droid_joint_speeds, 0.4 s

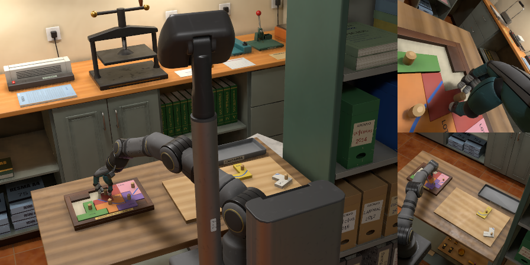R joints -22 65 -8 49 31 34 -37, 654 254 889, -1 1 -100, 80 61 0, 27, tips 12 19 105, 18 59 106, 3 59 106. Torso joints 569. Base. Camera -908 513 1851, 83 -34 -44, -39 -92 -5

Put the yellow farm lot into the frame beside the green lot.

[-0.01, -0.11, -0.02, 0.05, -0.01, 0.04, 0.05, 0.64, 0.002, 0.000, 0.000, 0.000, 0.000, 0.000, 0.000, 0.000, 0.000, 0.000, 0.000, 0.000, 0.000]
